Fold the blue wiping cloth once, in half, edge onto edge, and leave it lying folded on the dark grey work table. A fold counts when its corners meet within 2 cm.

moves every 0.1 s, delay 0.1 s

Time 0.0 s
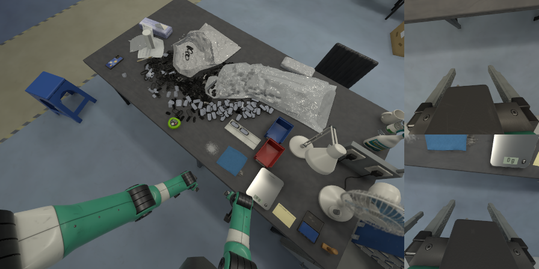C568 R535718246500600500577500436080e519614205 L481731265500600500576500436080e450621245

hold
B503504500
B511515500
B522528500
B530539500
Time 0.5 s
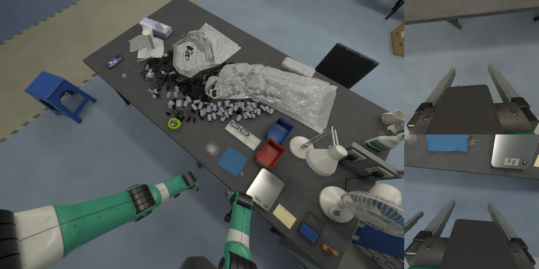C568 R535718245500600500577500436080e519614204 L481731265500600500577500436080e450621244

B532542500
B529538500
B521527500
B510513500
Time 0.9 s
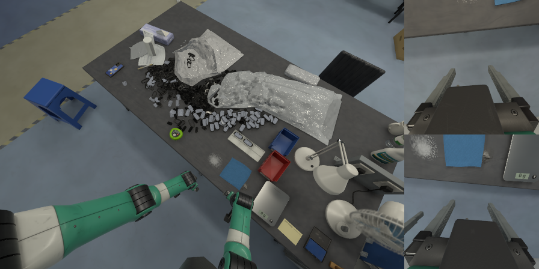C568 R535718246500600500577500436080e519614203 L481731266500600500576500436080e450621243

hold
hold
hold
hold
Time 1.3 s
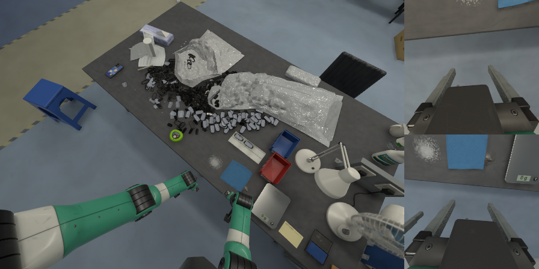C568 R535718246500600500577500436080e519614205 L481731265500600500577500436080e450621246

hold
R503497508502499497496 L499500499
R506493518504499494489 L498501499
R509486530508498491500 L496502498
R512481539511497488492 L495502498
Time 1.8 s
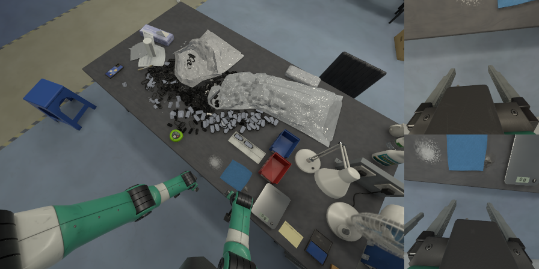C568 R536717247502600502577499436069e518614205 L481731265500600500577500436080e450621245

R511475546513497486500 L495502497
R510470551515497485492 L494502496
R508465553517497485500 L494503496
R505461554518497486493 L493503495
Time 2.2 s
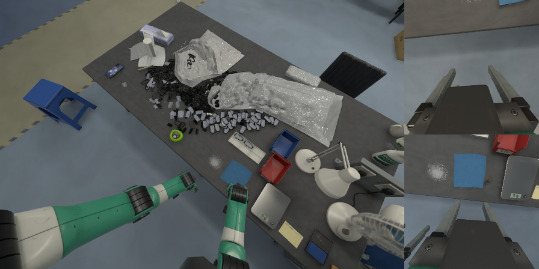C568 R539710261516598514579496438053e515615204 L480732264500600500577500436080e448622244

R502456552519497486500 L493503495
R499453551519498487493 L493502496
R496453546519498488500 L493502496
R494454541518498490497 L494502496
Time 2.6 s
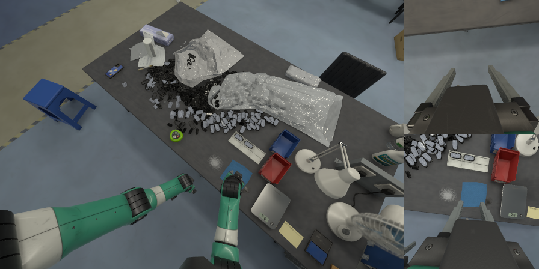C568 R540697277529589534580497440039e511617202 L477733263500600500577500436080e446623243

R493461532515498492500 L495502497
R494469524512499494500
R496481515 L497501499
R498490507
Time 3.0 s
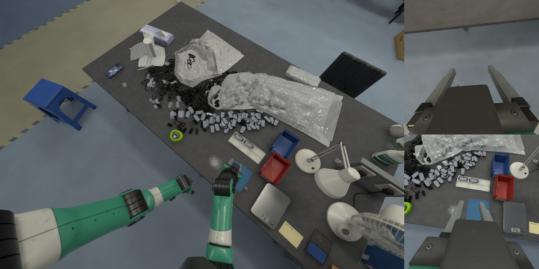C568 R538684289537579550581499441036e508618200 L476733262500600500577500436080e444623242

hold
hold
hold
hold
hold
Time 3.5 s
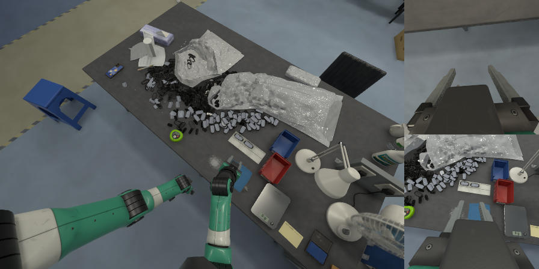C568 R537681291538577552581500441036e507618200 L475733262500600500577500436080e444623242

R500501500 L501501500
R500504500e500504500 L501504500e500504500
R500509500e500509500 L501508500e500509500
R500514500e500515500 L500514499e498515499
R500520500e500520500 L499520499e499521499
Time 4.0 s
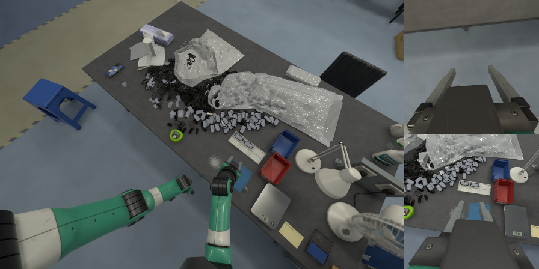C568 R537681291538577552581500441036e507618200 L475733262500600500577500436080e444623242

R500525500e500524500 L500525500e501524501
R500530500e500527501 L500531500e506525504
R500534500e500527502 L500535500e513524508
R500533501e500528501 L500533500e510525506
